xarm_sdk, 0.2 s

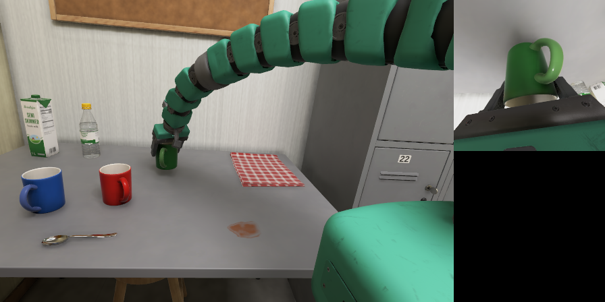R 744 447 83, 46 28 -84, -52 85 0, 79. Camera -80 302 362, 95 -9 -31, -7 -99 8
arm.set_servo_cartesian([743.7, 447.3, 83.1, -179.7, 32.6, -148.4])
arm.set_gripper_position(613)

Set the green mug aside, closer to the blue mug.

arm.set_servo_cartesian([730.5, 491.8, 89.5, -179.7, 32.6, -145.0])
arm.set_gripper_position(533)
